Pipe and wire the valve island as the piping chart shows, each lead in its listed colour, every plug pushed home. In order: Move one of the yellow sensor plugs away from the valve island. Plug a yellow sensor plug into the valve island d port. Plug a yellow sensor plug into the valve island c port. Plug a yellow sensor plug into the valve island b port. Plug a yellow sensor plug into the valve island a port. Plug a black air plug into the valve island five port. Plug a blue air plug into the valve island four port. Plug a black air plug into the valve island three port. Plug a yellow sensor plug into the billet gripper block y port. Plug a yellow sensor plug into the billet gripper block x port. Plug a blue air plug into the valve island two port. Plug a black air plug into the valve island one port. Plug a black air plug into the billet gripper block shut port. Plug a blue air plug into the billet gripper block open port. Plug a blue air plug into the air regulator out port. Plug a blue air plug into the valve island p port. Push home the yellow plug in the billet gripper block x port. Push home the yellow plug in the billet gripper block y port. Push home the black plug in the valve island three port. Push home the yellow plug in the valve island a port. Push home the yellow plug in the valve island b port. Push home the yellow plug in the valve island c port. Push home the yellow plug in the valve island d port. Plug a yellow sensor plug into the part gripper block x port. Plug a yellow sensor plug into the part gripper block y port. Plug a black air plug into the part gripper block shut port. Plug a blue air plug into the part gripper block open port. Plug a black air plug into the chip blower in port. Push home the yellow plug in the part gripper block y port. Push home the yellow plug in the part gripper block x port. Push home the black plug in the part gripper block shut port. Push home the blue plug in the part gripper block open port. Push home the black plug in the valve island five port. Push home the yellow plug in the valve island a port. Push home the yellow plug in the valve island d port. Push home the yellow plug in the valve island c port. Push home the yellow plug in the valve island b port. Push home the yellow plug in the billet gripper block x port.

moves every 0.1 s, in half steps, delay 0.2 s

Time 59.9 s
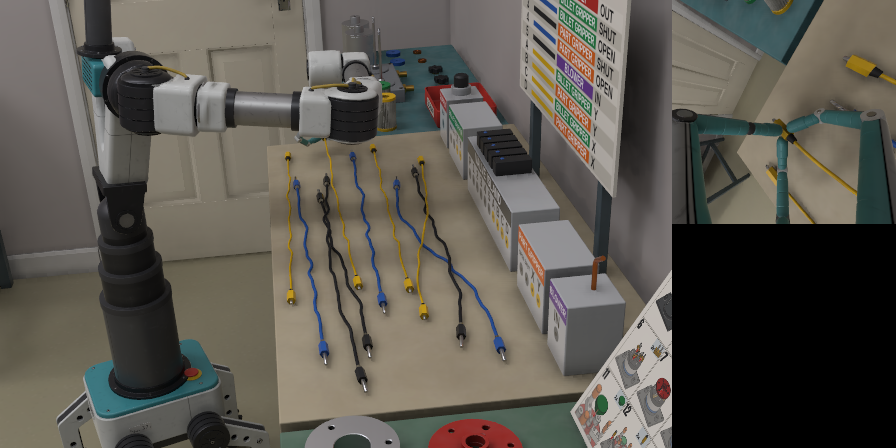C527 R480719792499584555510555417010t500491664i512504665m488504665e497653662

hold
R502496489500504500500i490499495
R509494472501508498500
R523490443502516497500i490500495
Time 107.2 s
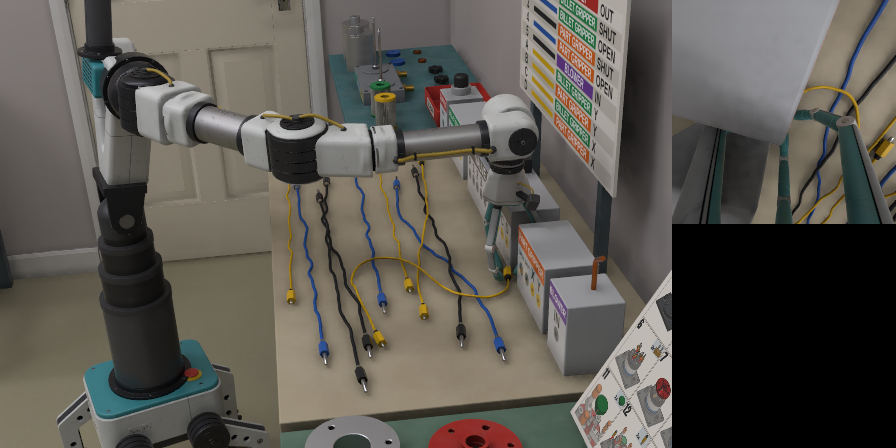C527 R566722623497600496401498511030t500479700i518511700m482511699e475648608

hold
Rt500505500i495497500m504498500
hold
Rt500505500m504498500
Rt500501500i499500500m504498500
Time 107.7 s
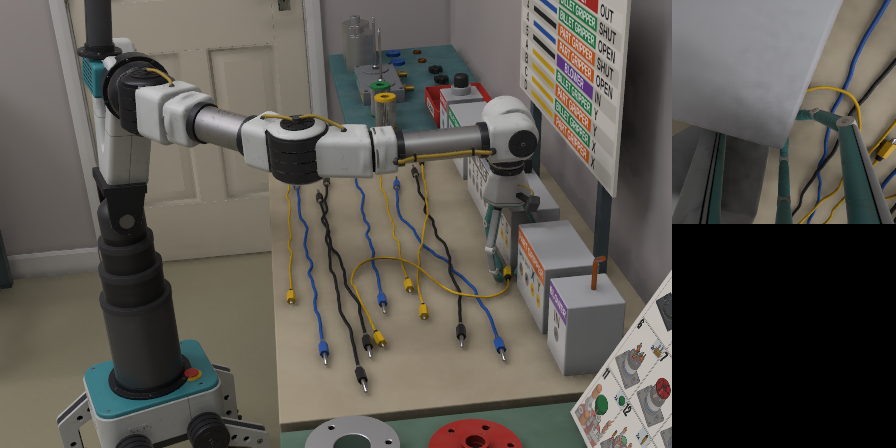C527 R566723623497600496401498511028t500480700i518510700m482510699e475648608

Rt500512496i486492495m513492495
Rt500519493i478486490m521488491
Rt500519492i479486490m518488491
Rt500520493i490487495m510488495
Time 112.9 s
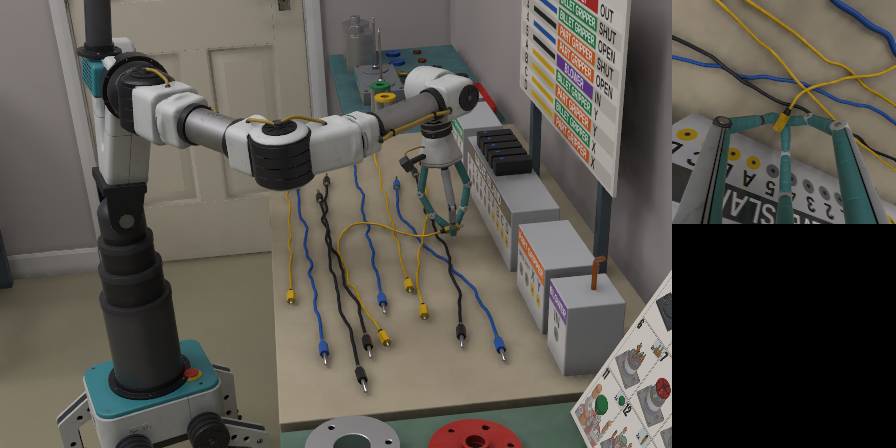C527 R545718661508600504494497600011t500485700i506507698m493507698e469647602

R506502516
R502500508
hold
hold
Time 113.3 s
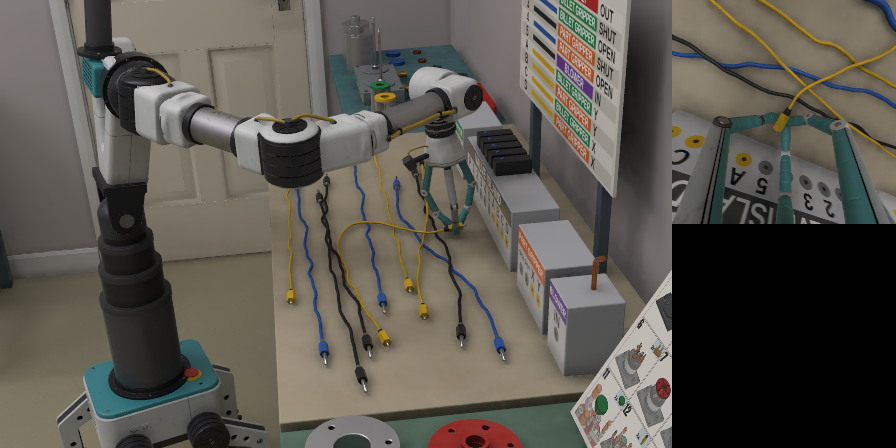C527 R547720666508600504498496600011t500485700i506507698m493507698e472648605

hold
R499500502
R502504501
R503510502
R505512503
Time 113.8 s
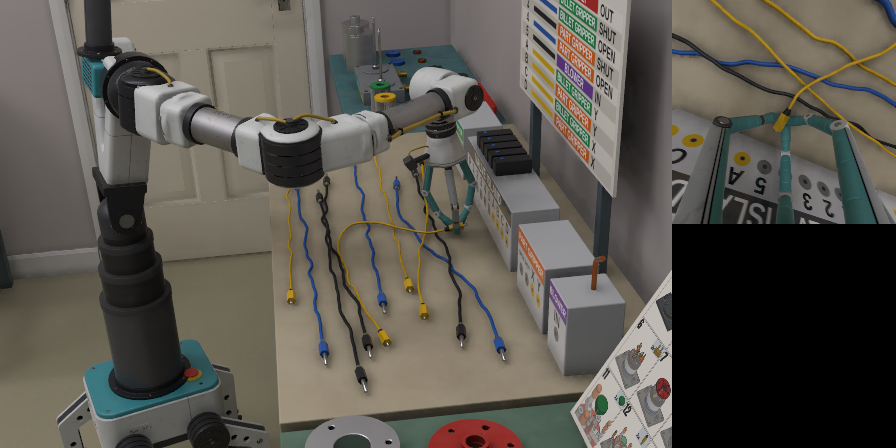C527 R547721666508600504498496600011t500485700i506507698m493507698e472648605

R502510504
R502506504t500505499i500497500m501497500
Rt500502500i500499500m500499500
Rt500499500i501500500m499500500
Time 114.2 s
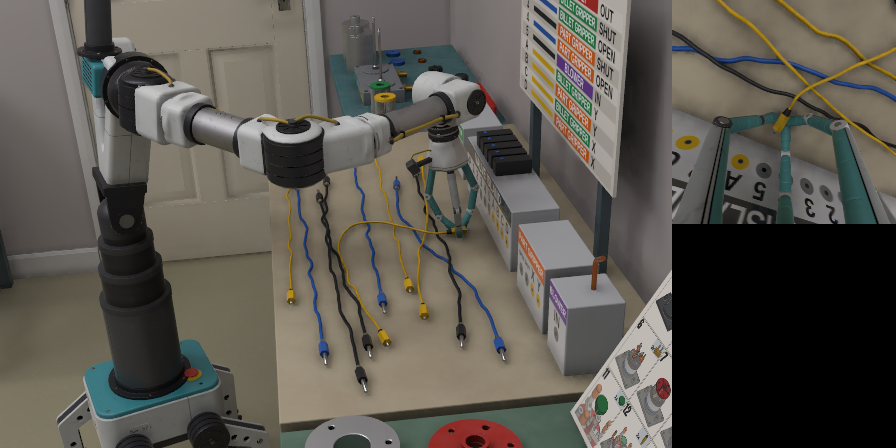C527 R549723667508600504497496600011t500485700i506507698m493508698e473649606

Rt500499500i501501500m499500500
Rt500498500i502501500m498501500
R497500501t500497500i503501500m497501500
Rt500496500i504501500m496501500
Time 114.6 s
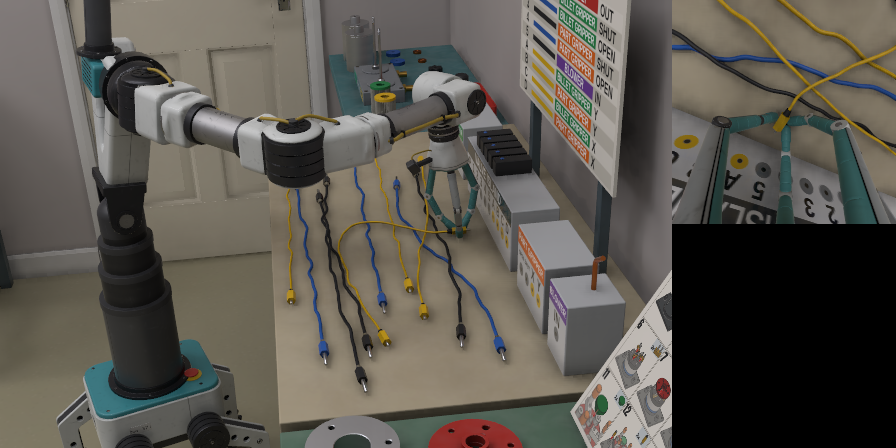C527 R549723667508600504497496600013t500484699i507509698m492508698e473649607

Rt500495500
Rt500495501i501500500m499501500
hold
R497496501t500495501i504501500m497501500
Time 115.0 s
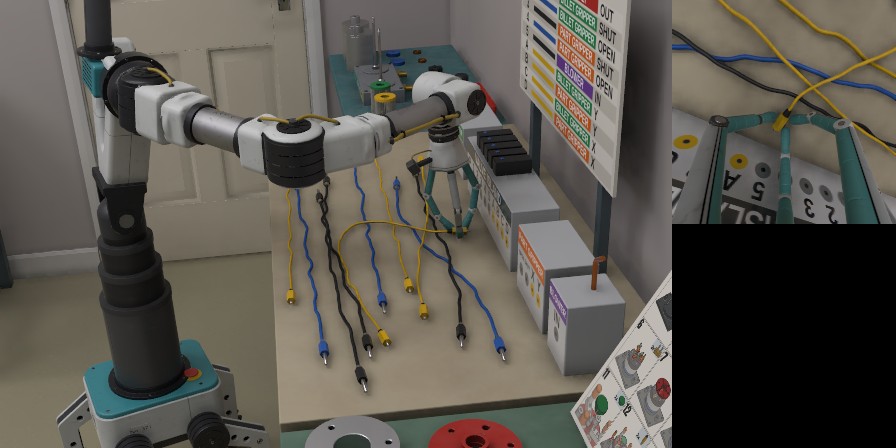C527 R549723667508600504497496600019t500481699i510510698m488510698e473649607

R494484498t500494501i506501501m496501500
R491472499m495500501
R490462501t500499500i504500501
R492464502t500503500m498500501
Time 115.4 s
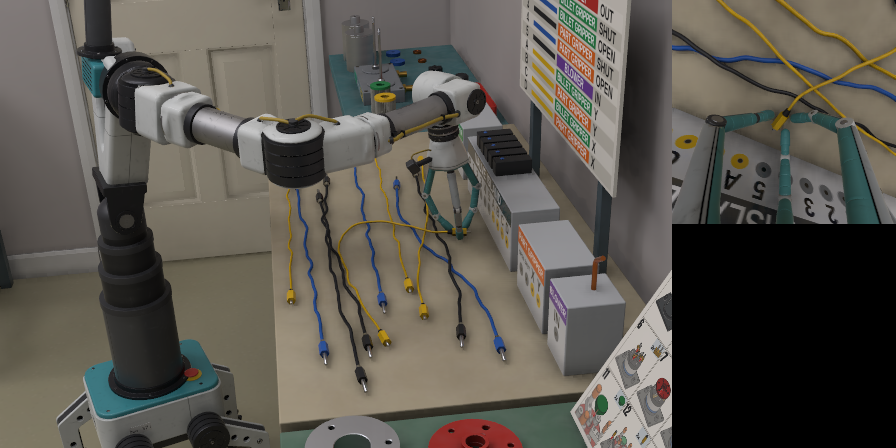C527 R549722667508600504498496600028t500476700i514510698m485511698e473649606

R494474501t500504500i502500501
Rm499500500
hold
hold
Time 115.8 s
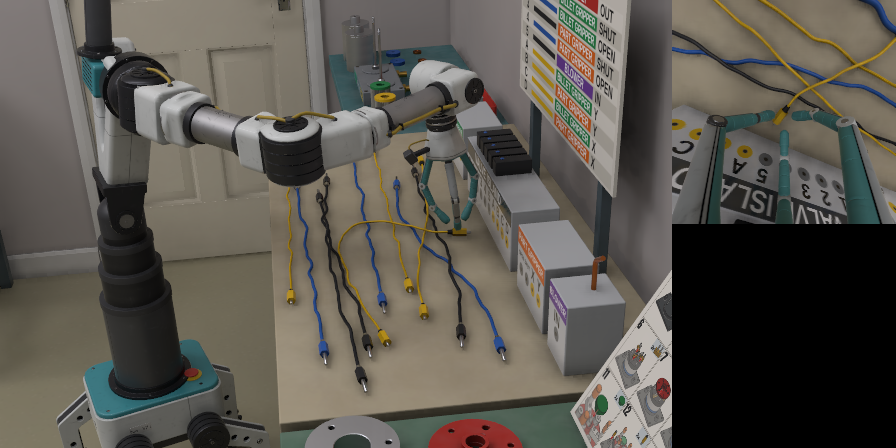C527 R548717667508600504497496600029t500478700i518510699m483511700e473648606

R494494501497498501500
R490490501496492499500
R483484501491484499500
R478480500489478498500
R471474500487470498500
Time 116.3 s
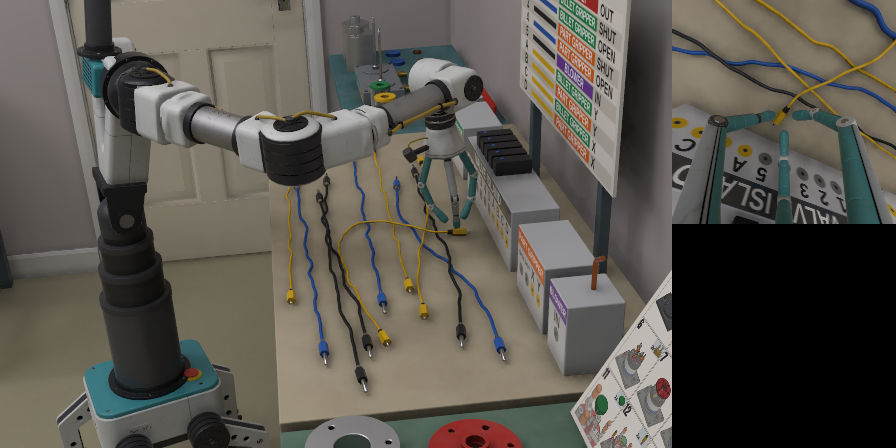C527 R547716666508600503495497600029t500479700i518511700m482510699e473647606

R468472498484466499500
R463468497484462499500
R462468496484462499500
R462468496484460499500
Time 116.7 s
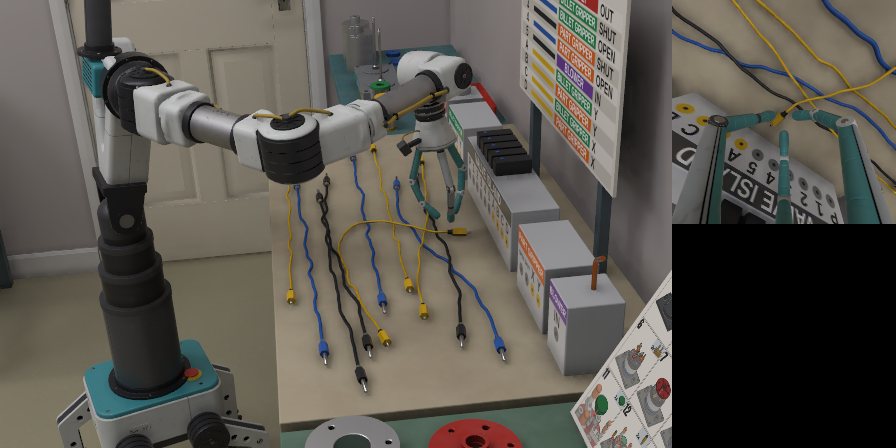C527 R543712666509599496477506597029t500479700i518511700m482510699e472646605

R462468496481462499500
R462468496481462499500e493486493
R462468496483462501500e491484492
R463466497484462499500
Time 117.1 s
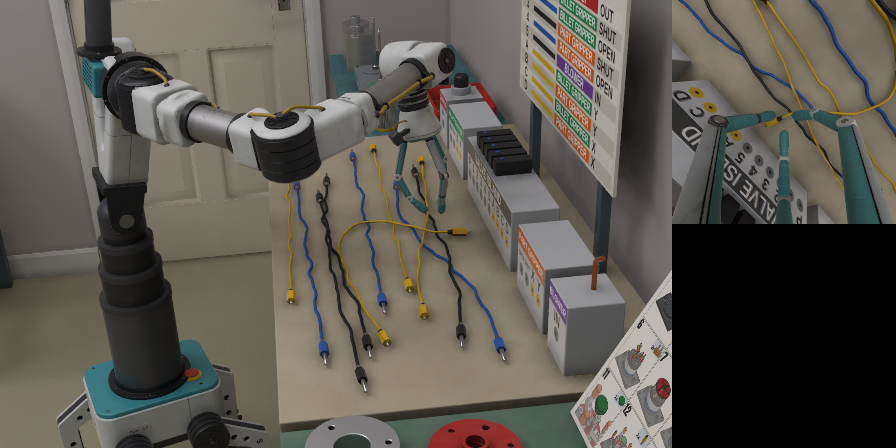C527 R537707664512599489455515588029t500479700i518511700m482511699e470645603

R462468499484462499500
R467470499484464499500
R469474499486468500500
R477480499490476501500
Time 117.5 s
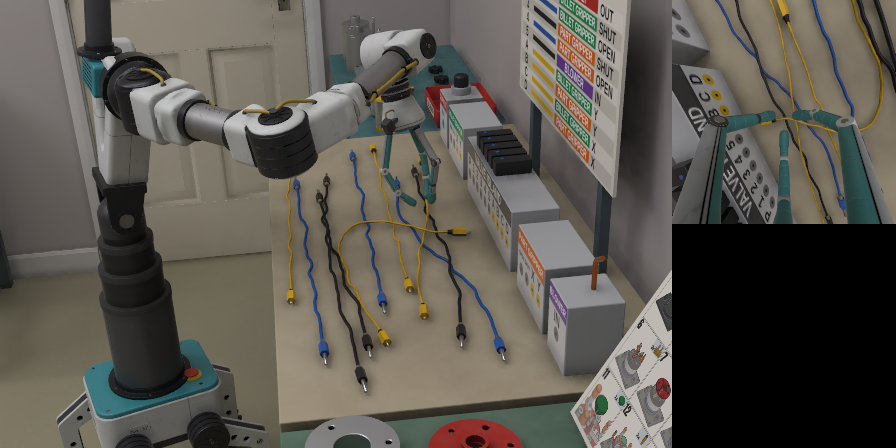C527 R531702663516597482437524574029t500479700i518511700m482510699e469642602

R481486499493484500500
hold
hold
R497496501
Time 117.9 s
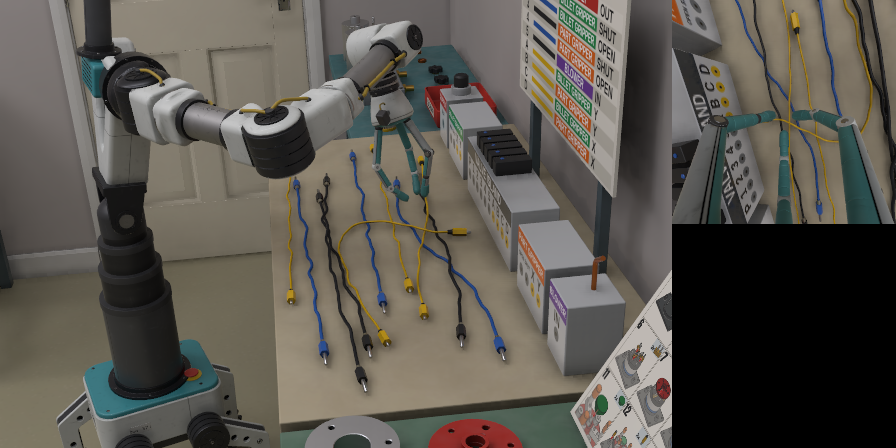C527 R528699663519596479427528562029t500479700i518511700m482510699e468641601

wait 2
Rt500496501i503502501m497502501
Rt500478505i519511505m481511505
Rt500457504i542524505m458524505
Rt500439500i555532500m448530501
Rt500453496i546526495m454526495
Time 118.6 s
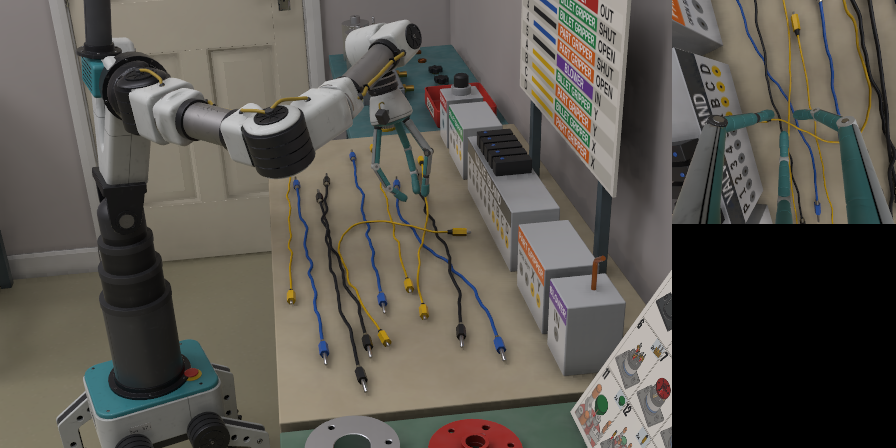C527 R528699663519596479427528562042t500472702i523514701m477514701e468641601

Rt500469495
hold
Rm497502499
hold
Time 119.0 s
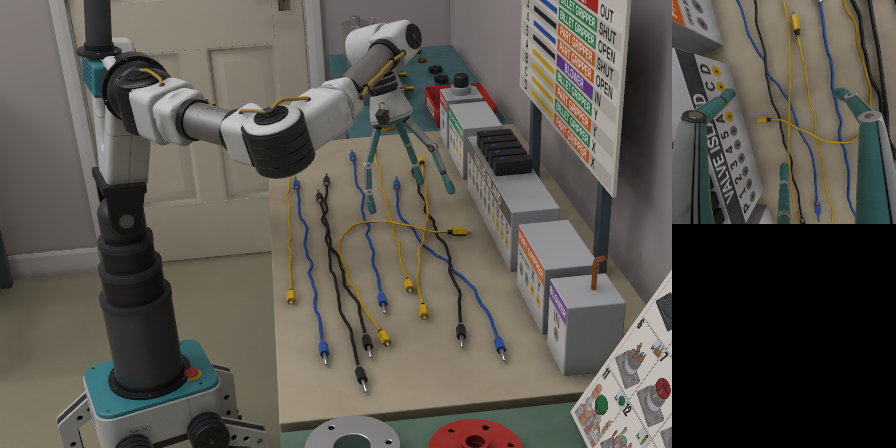C527 R528699663519596479427528562172t500409701i581547701m420546701e468641601

R496498502498498499500t500502501i498499501m502499501
R499500502t500508502i490494503m511494503
R501504503499494497500t500505500i496498500m504498500
R504510505498490496500
R508514506497484493500t500504498i498499497m502499497
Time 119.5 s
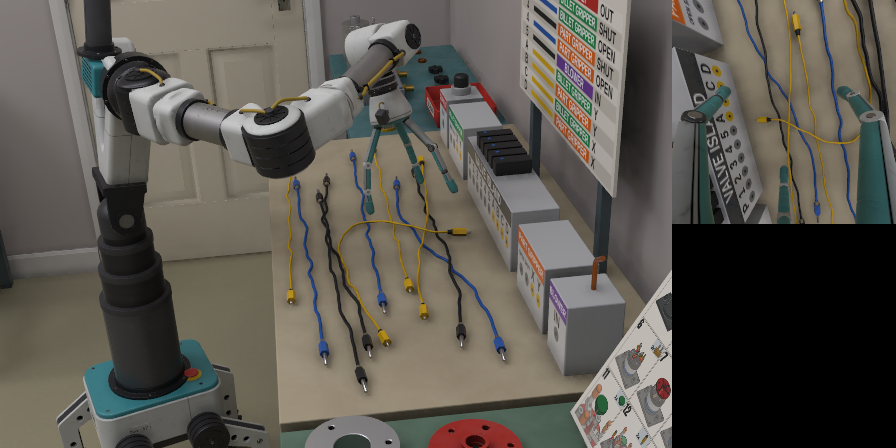C527 R528699663520596478426529561173t500406701i580546701m420546701e468641601

R510518507496482492500t500507499i496498499m504497499
R513520506497480491500t500510502i488493503m513493503
R510522507497480491500t500501500i499500500m501499500
R512522508497480491500t500503499i496498499m504498499
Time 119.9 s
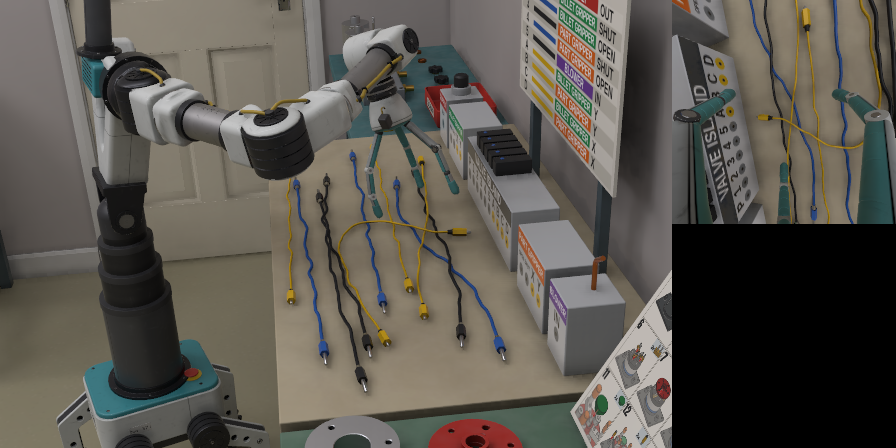C527 R530701664524595479423532555159t500414700i574543700m426543700e467642600

R512520508497480491500t500507499i496497498m505497498
R513522509497478491500t500511499i492495499m508495499
R512522508497478491500t500512500i490494500m510494500
R512522508495478489500t500512500i490494500m511494500
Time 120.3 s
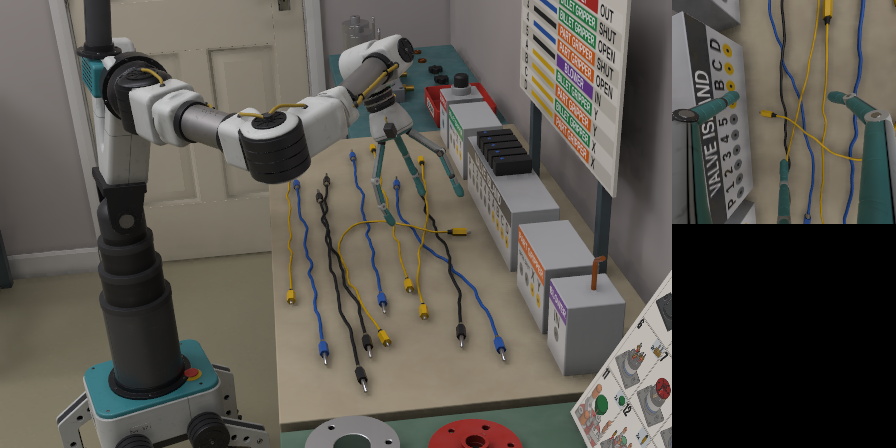C527 R533705665532593480419537544145t500420700i568539700m432539700e466643599

R512522508495480489500t500513500i490494500m511494500
R512522508497480491500t500512500i490494500m511494500
R512522508497480491500t500512500i490494500m511494500
R513520506498480489500t500512500i490494500m511494500
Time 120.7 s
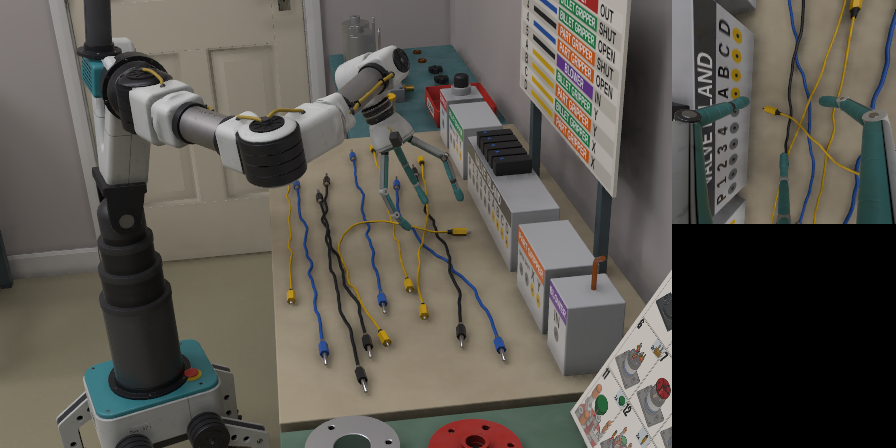C527 R536709666539590482416543532114t500437700i556532700m446532699e465644598

R512522508498478489500t500512500i490494500m510494500
R513522506497478491500t500512493i489494498m510494492
R513522506497480491500t500512482i489494488m510494482
R513520506497482491500t500512472i490494478m510494473
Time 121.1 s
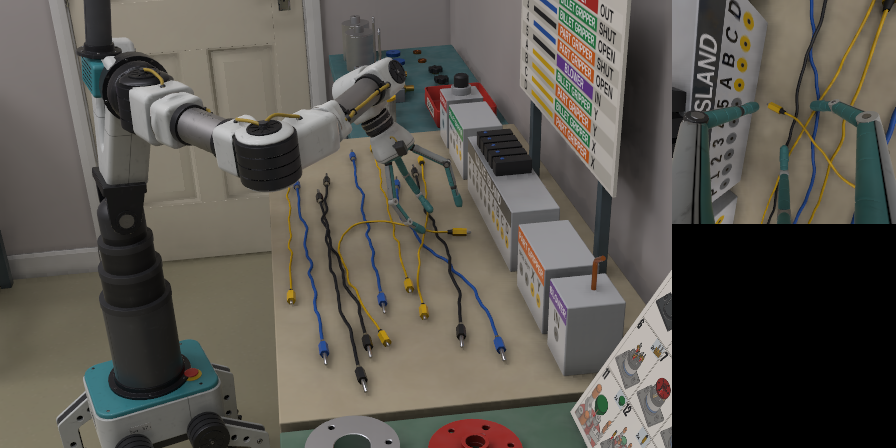C527 R540713668547587486415549521084t500452699i543525700m459524699e463645596

R508518506497482491500t500511476i490494471m509494476
R507514504497486493500t500511486i492495480m509495486
R504508505498490496500t500509496i491495490m508496495
R502502504499494497500t500505497i495498496m505497497
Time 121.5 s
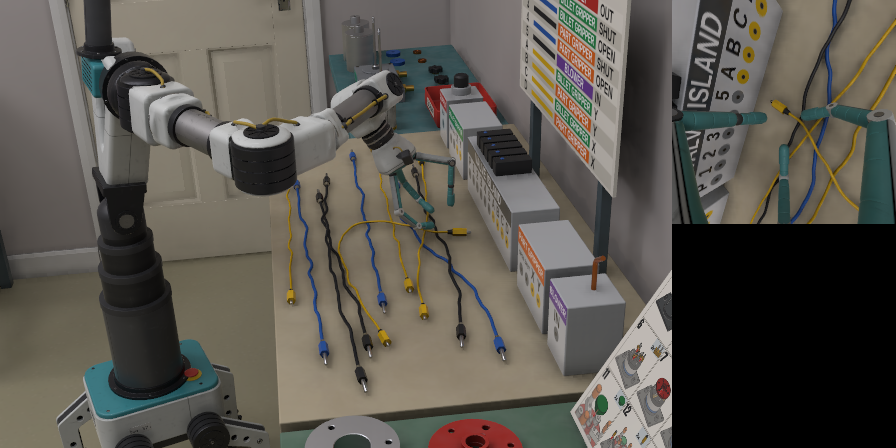C527 R542717669552585490416553510049t500469672i528516678m474515672e461646595

Rt500511494i487493493m513493493
R497498501t500501500i499500500m500499500
Rt500504499i495497499m505497499
Rt500495504i504502504m494503504
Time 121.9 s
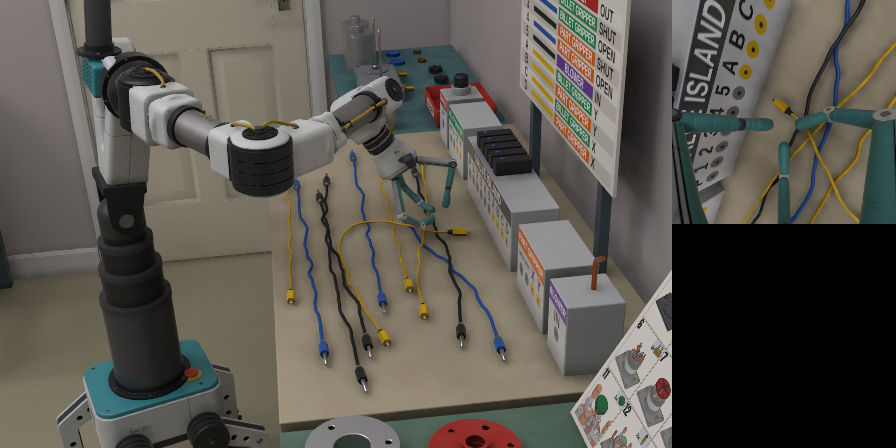C527 R544718670555583492417555506028t500480665i518511665m483510665e460647594

Rm497502502
Rt500497502
hold
hold
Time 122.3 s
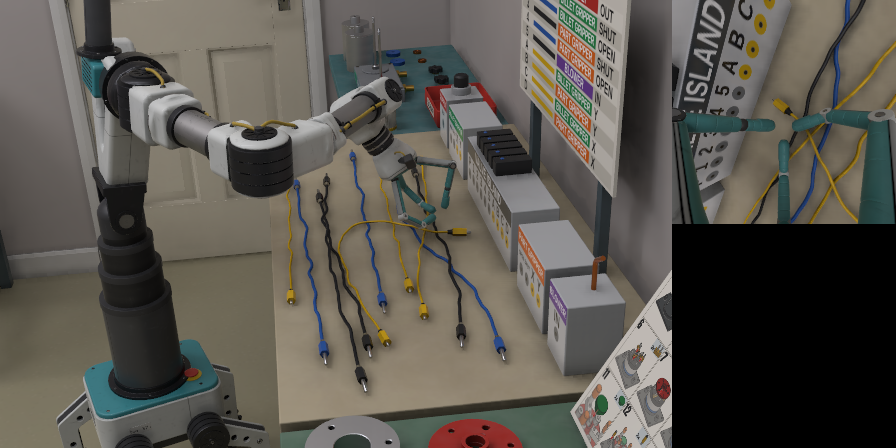C527 R544719670555583492417555506027t500479667i517510667m483510667e460647594

R507502497500498500500
R516508494500496500500
R533516486500492500500
R544524481500488500500
R547528481498488499500
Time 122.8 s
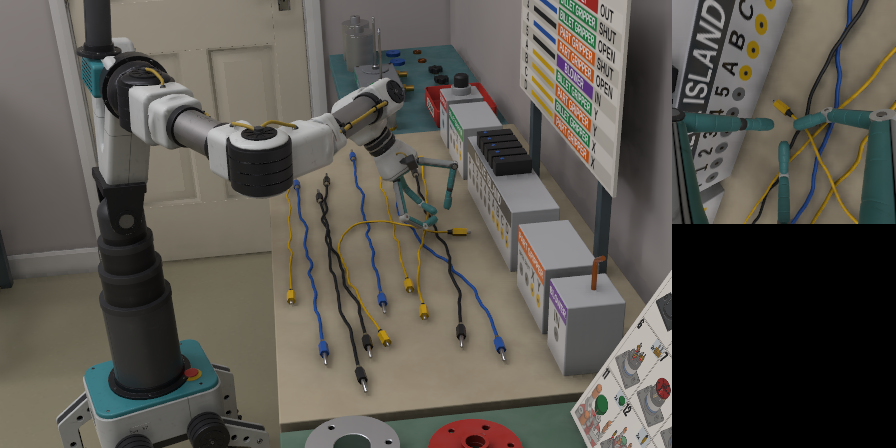C527 R545719670555583492417555505029t500479667i518510667m482511667e460647594

R539530485498490499500t500502500i499499500m502499500
R523530491t500503499i497498499m503498499
R509526497t500502500i499499500m502499500
R503518499501498498500t500503499i496498499m503498499
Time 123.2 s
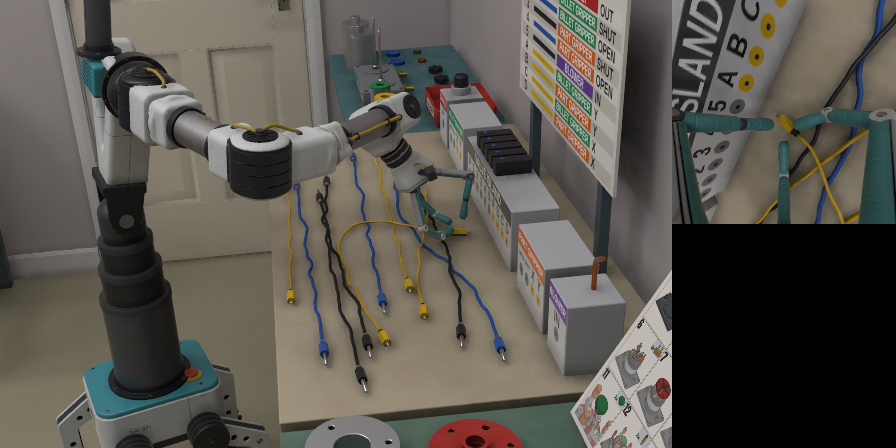C527 R553724667555583495416555499029t500479667i518510667m482510667e460648594

R499514502t500500501i501501502m500500501
R500514500i501502502
Rt500504501i497500502m503499501
hold
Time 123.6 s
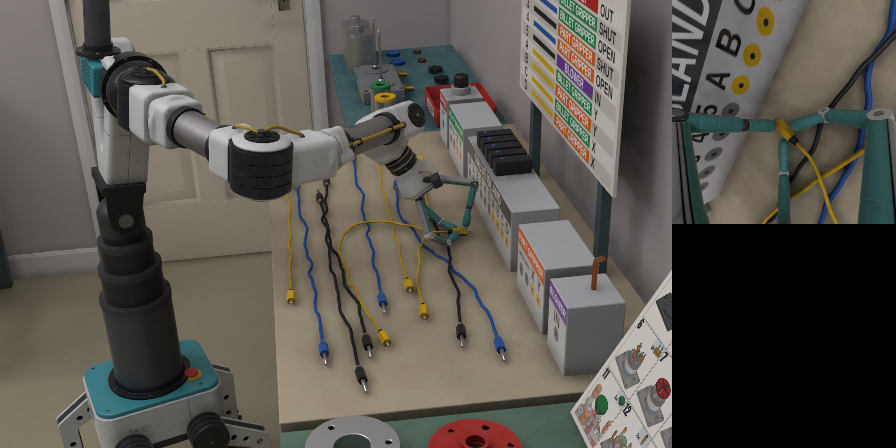C527 R554727666555583496417555498022t500482667i516507666m485509667e461649594

Rm503499500
Rt500502499i497502500m502499499
Rt500504497i494500498m505498497
Rt500499500i496502501m501500500
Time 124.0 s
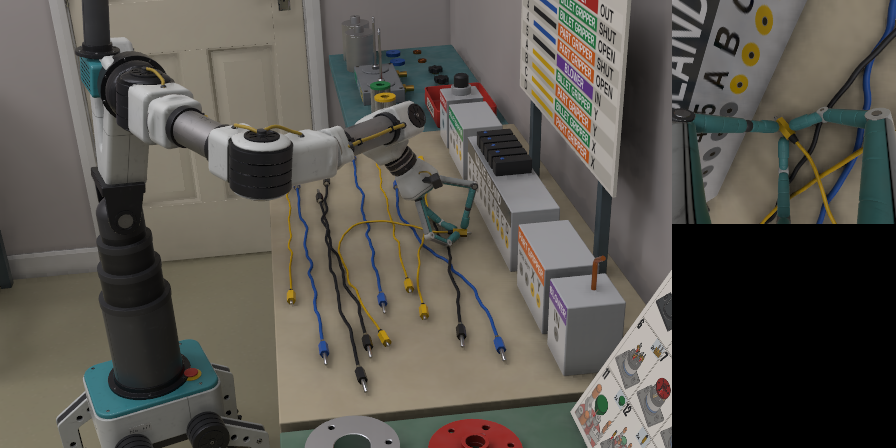C527 R554728666555584495416555498017t500486668i515506666m487507667e461649595

Rt500498501i496502503m500501501
Ri496503504m499502502
R502508504
R502504504i495503502
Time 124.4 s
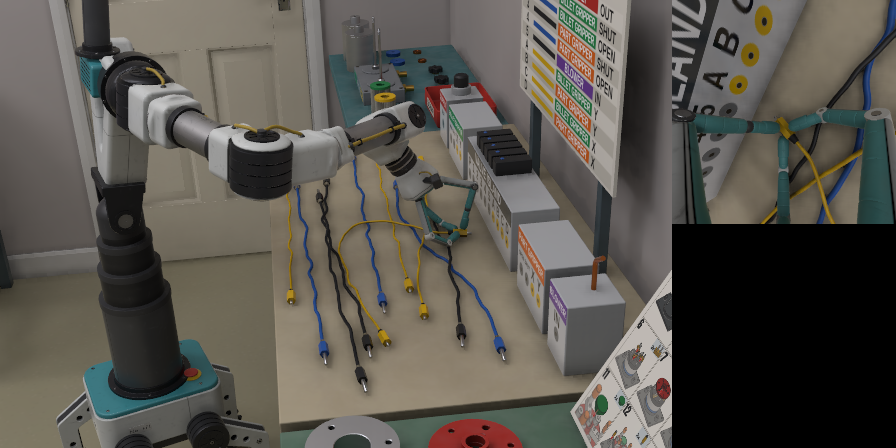C527 R554728666555584495416555498015t500486667i514505666m488506667e461649595

R502500504i495503502m500502501
R501494503i494503502
R501488503t500502499i496501499m502499499
R498482503t500505498i494498496m506496497
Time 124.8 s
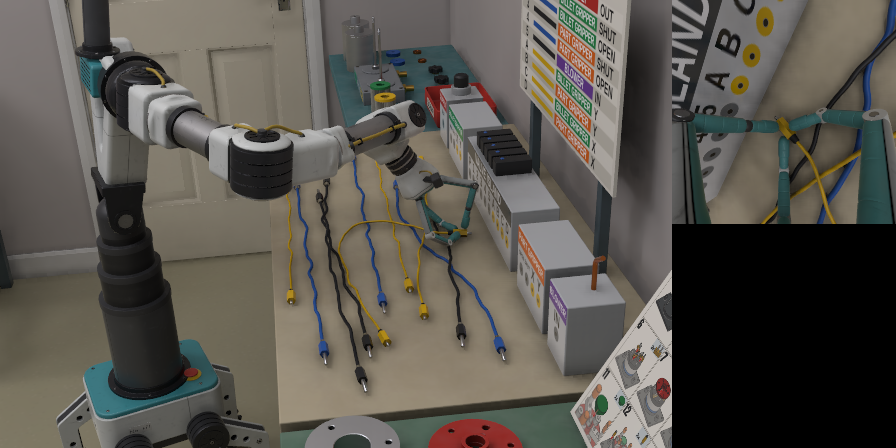C527 R554727666554584495416554498016t500486667i514506668m488507668e461649595

R498472503t500505497i494497495m507496496
R496460502t500504498i494496496m508496496
R496458502t500498502i498500500m502501500
R498464503t500496503
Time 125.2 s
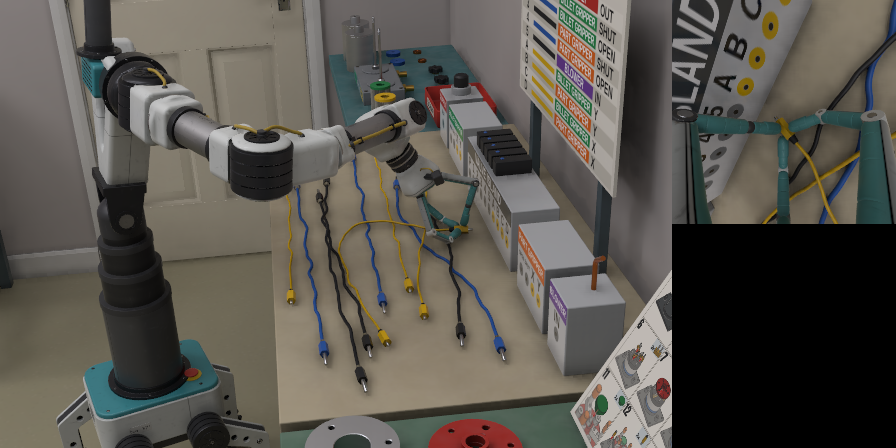C527 R554725666555583496416555498012t500490666i512506668m488505668e460648594

R498476503t500496504i497501500m502502500
Rt500498501
Rt500501500i496500499
Rt500501499i496500498
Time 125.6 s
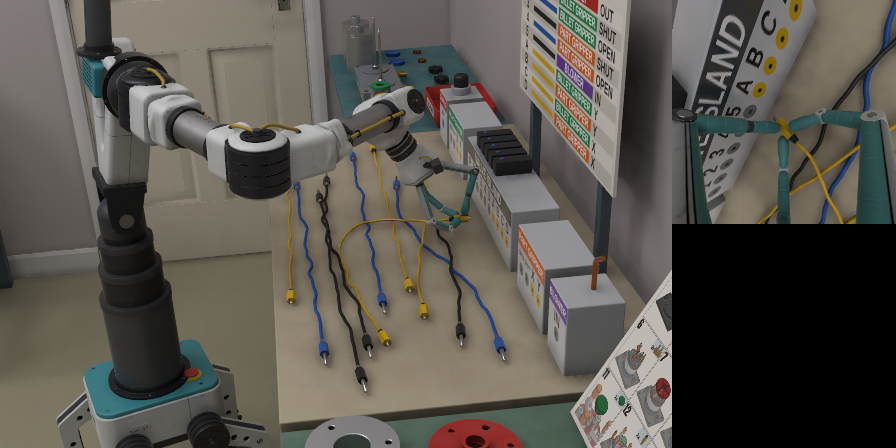C527 R554719666555583497417555498014t500487668i513506668m488506668e459647593

Rm503500498
Ri496500498
Ri496499498m504500498
Ri495499498m504499498
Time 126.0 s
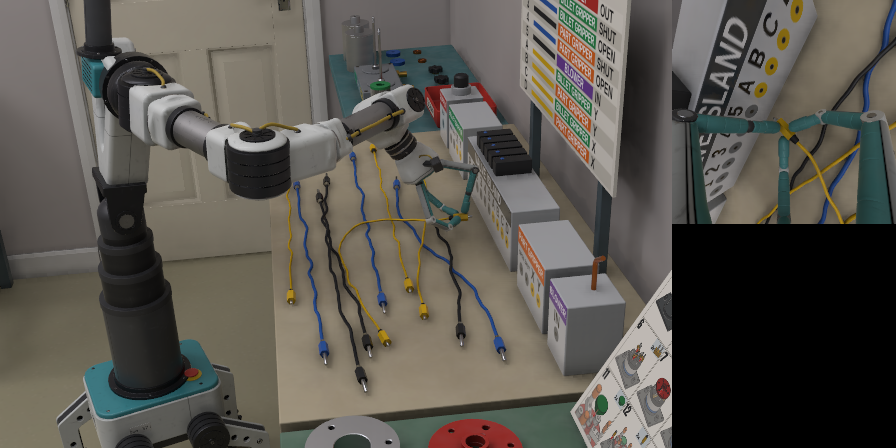C527 R554719666555583497417555498014t500488668i512507668m487507669e459647593

Rm505499498
R499502509500504500500e508496506
R501510520500506500500i495499497e520498516
R504518529500510500500m506499497e533500527
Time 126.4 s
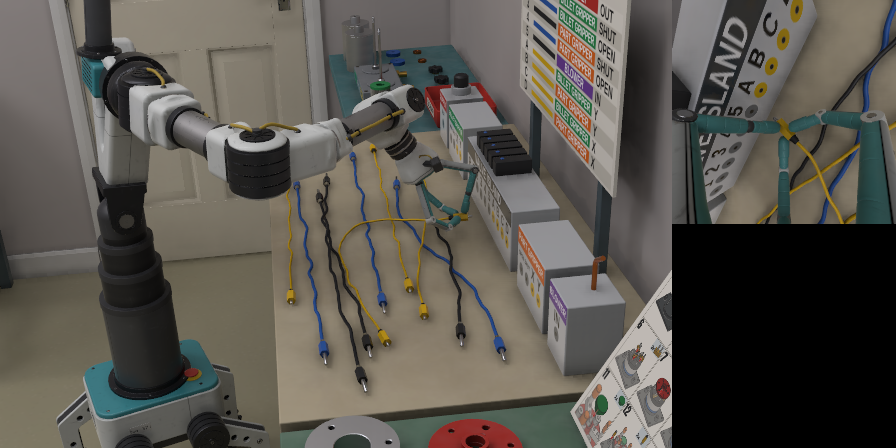C527 R554719666555583497417555498014t500488668i512507668m487507668e459647593

R505528535500510500500i494499497
R503532528500508500500
R502532518500506500500t500498500i496500497m505499497
R499526509
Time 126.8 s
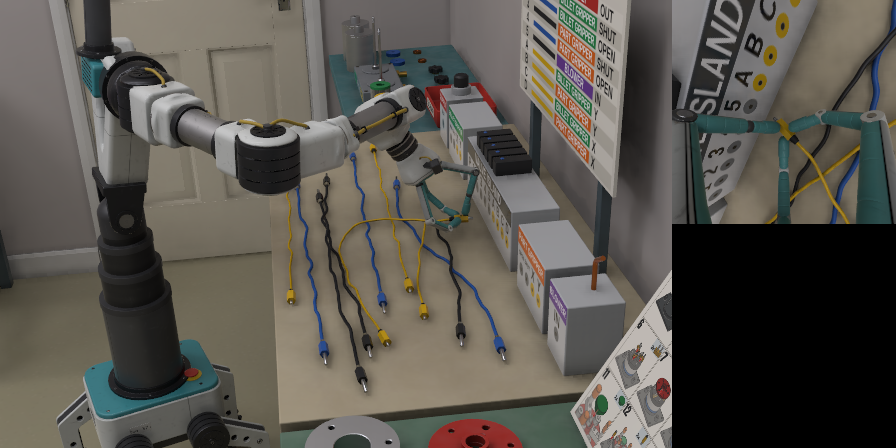C527 R555722670555583494417555502014t500488668i512507668m487507668e464647597

R498520503t500497500i497500497m504500497
Rt500496500i500502498m500502498
R497504501t500496500m500503498
Ri501503499m499503499
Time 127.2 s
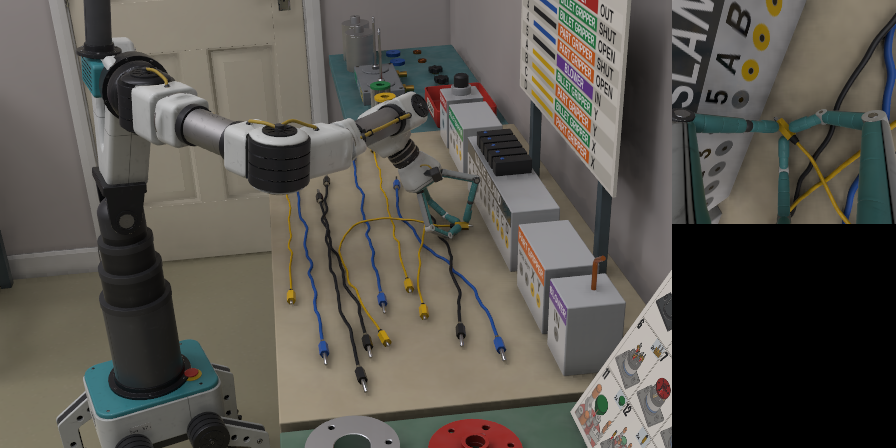C527 R556727672555583493417555505015t500485668i512507667m488507667e467648600

Ri501503500m499503500
Ri502503501m498503501
Ri502503502m497503502
Ri502504502
Ri503504503m497503503
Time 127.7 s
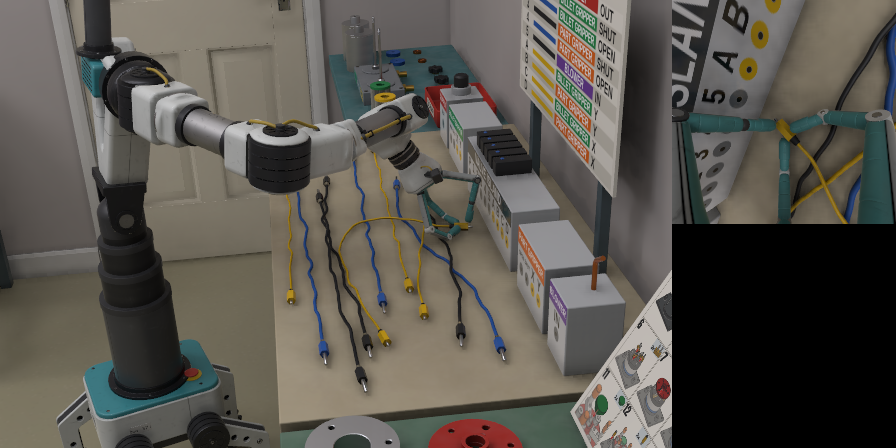C527 R556728672555584493417555505020t500482668i513508665m487508665e467649600

hold
hold
Ri503503502m498502502
Rm497502502
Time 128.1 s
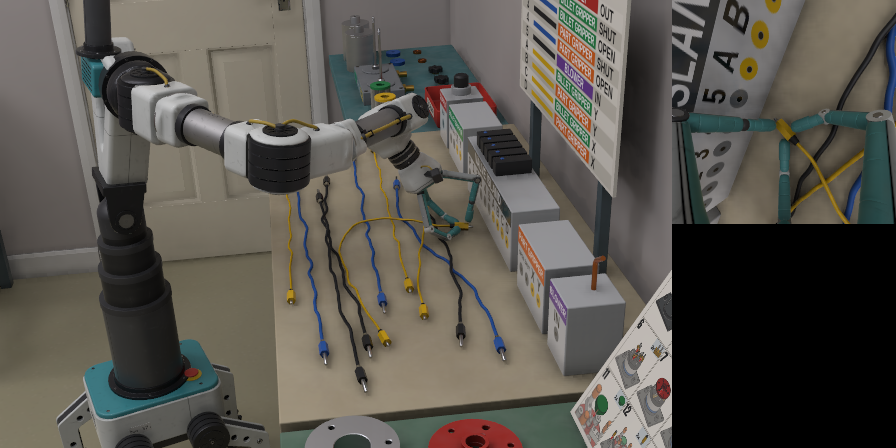C527 R556728673554584493416555505023t500481668i515509667m485509667e467649600

R497506498499506497500
R495508497499510497500i503503502m497502502
R497512498
R497514498500506500500t500504500i498500502m502499502
Rt500504498i497500499m503499499
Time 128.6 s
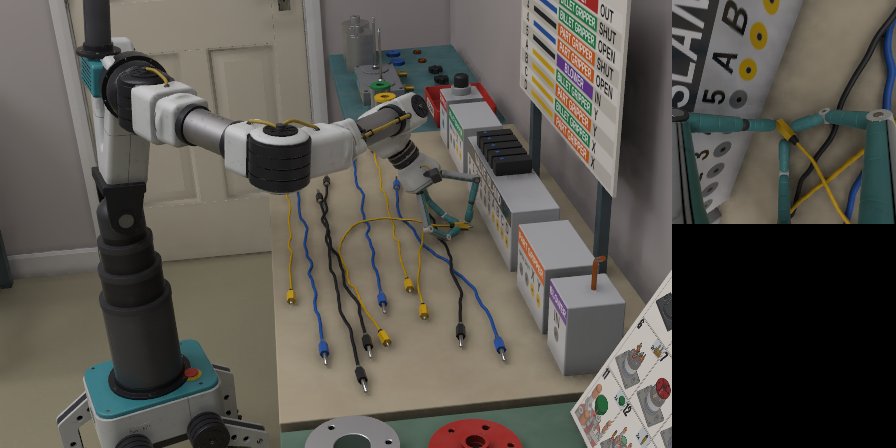C527 R556728672555583491417555507023t500481668i515508667m484509667e468649601

Rt500510494i488495494m511495495
Rt500516490i480491488m519491489
Rt500512493i484494492m515493492
Rt500506498i487496495m512496495
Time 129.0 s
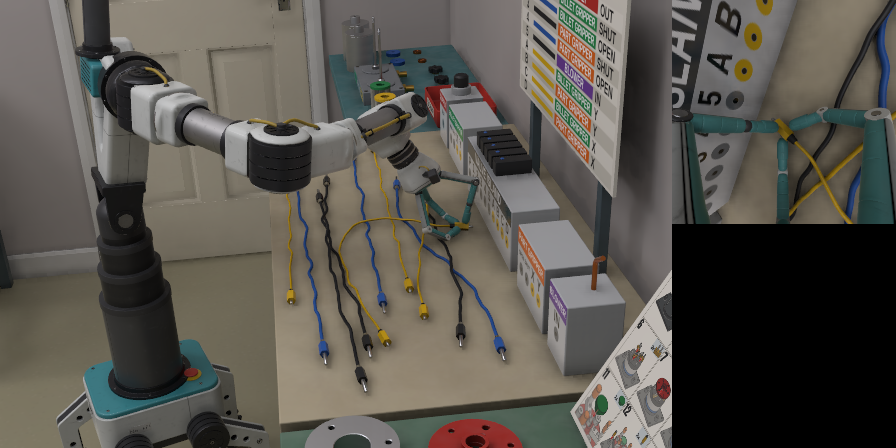C527 R555728672554584490417554509015t500487665i514505665m487506665e468649601

Rt500502502i488497495m511496495
Rt500499504i490498497m509498497
Rt500498504i492499497m508499497
Rt500497505i494500498m506500498
